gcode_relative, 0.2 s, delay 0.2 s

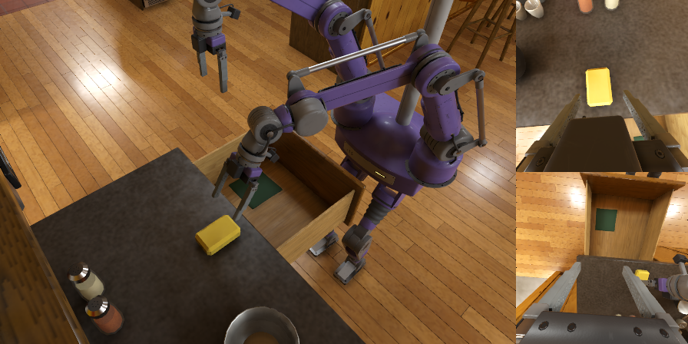R 488 -267 562, 0 0 -100, 0 100 0, 80. L 628 -40 369, 51 0 -86, -1 -100 0, 80. Camera 919 422 1149, -42 -49 -77, -77 64 1

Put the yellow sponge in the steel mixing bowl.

T2 G91 G1 X14.5 Y3.4 Z-27.0
